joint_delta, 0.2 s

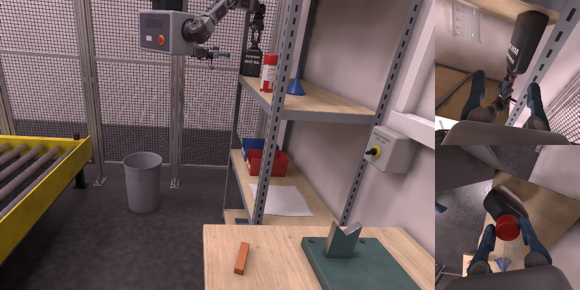R joints 136 2 -1 54 3 -82 -85, 515 -246 1454, 0 0 -100, 98 -18 0, 38. L joints 104 -5 39 109 -56 57 -92, 378 -143 1355, 65 -76 0, 76 65 0, 72. Torso joints 803. Base. Camera -973 -1262 1468, 71 59 -39, 67 -74 8

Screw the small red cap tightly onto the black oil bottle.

R497501500505500508500522 L501501501501502500501500 B500500500
